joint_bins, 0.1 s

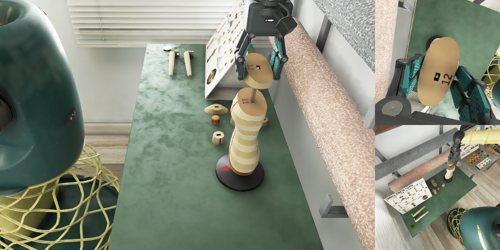R joints 146 17 51 92 143 79 126, 699 1 345, 1 0 -100, -97 -23 -1, 63. Torso joints 405. Base. Camera 678 -607 698, -16 73 -66, 98 22 1

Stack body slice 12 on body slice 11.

128 128 128 128 128 127 128 116 128 128 128 128
